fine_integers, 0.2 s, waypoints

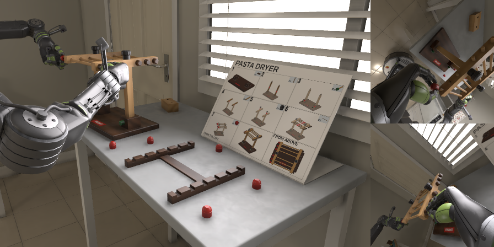R 534 18 253, -12 99 -1, 99 12 0, 0, tips 15 44 123, 24 50 125, 5 48 124, -10 43 56, -22 42 51. L 494 356 254, 7 -100 -2, -17 -3 98, 13, tips 16 -33 123, 24 -61 125, 6 -61 125, -10 -43 56, -22 -42 51. Base. Camera 190 -918 401, 54 77 -33, 82 -57 0
53432,1790,25300,-11282,-12636,-11182,0,1496,4407,12343,2372,4952,12502,502,4830,12445,-975,4263,5569,-2173,4152,5077,49402,35558,25390,15936,-790,1941,1276,1621,-3343,12340,2387,-6128,12504,554,-6110,12463,-994,-4298,5570,-2182,-4180,5084,0,0,0

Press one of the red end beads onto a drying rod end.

53414,1782,25280,-11288,-12645,-11173,0,1724,6128,11600,2127,4068,12112,522,4065,11993,-984,4284,5540,-2129,4136,5093,49401,35555,25401,15931,-791,1941,1,1810,-5016,11747,2254,-5382,12275,536,-5262,12134,-1007,-4325,5551,-2133,-4136,5118,-2,9,2
